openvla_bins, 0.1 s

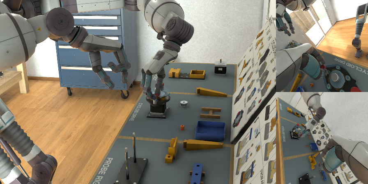R -64 -36 1257, 33 92 23, 85 -39 36, 11, tips 22 36 153, 23 81 155, 9 54 92. L 63 3 1539, 4 93 37, 72 -28 63, 19, tips 28 -38 153, 33 -78 154, 8 -77 154. Base. Camera 691, -4 -93 -37

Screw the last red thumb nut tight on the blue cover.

128 128 128 128 128 128 25 128 128 128 128 128 128 128 128 128 127 128 127 128 126 128 56 128 131 128 128 125 128 128 125 128 128 128 128
